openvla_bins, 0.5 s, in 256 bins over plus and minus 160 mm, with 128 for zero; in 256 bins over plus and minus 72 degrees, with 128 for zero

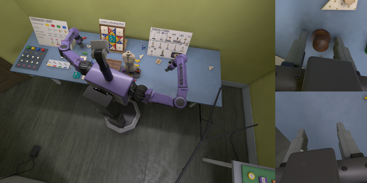R 281 -216 1247, -25 13 96, 64 -72 27, 57. L -658 -543 1615, 1 36 93, 26 90 -35, 52. Base. Camera 1331, -1 -36 -93

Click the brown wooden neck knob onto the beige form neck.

128 128 128 128 128 128 154 128 128 128 128 128 128 3 128 128 128
